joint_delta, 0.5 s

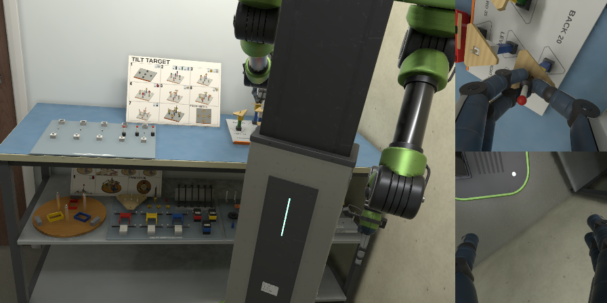R joints 0 -47 123 0 -104 0, 129 -221 758, 21 0 -98, 98 0 21, 126, tips 0 -75 146, 12 74 147, -12 74 147. L joints 11 49 54 -13 -90 -151, 691 343 981, -33 -19 -92, 67 64 -38, 0, tips 0 8 143, 12 -12 146, -12 -6 145. Torso joints 653. Base. Camera -1010 -96 1509, 86 28 -42, 36 -93 12

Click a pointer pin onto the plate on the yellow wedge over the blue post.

R501499501500500499500i500500500m500500500 L504532439506505498499t500489495i500512496m500507497
